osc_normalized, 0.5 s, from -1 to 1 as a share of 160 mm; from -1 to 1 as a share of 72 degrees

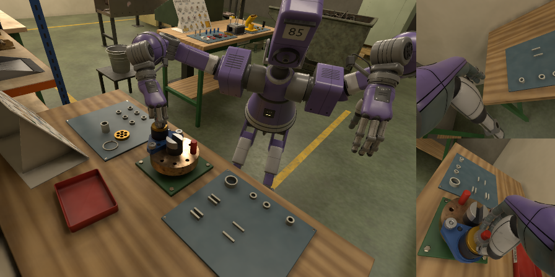R 511 -337 149, 0 -1 -100, 66 75 0, 24, tips 15 27 124, 24 67 126, 6 65 125, -10 43 55. L 487 240 256, 0 0 -100, -100 0 0, 96, tips 15 12 123, 21 -106 124, 4 -106 125, -13 -107 122. Base. Camera 1112 22 604, -77 -23 -60, -34 94 8

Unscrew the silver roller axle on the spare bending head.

[-0.002, -0.001, 0.003, -0.002, 0.001, -0.205, 0.40, -0.005, -0.128, 0.033, 0.014, 0.109, 0.026, -0.004, 0.069, 0.020, 0.000, 0.000, 0.000, 0.000, 0.000, 0.000, 0.000, 0.000, 0.000, -1.00, 0.000, 0.000, 0.000, 0.000, 0.000, 0.000, 0.000, 0.000, 0.000, 0.000, 0.000, 0.000, 0.000, 0.000, 0.000]
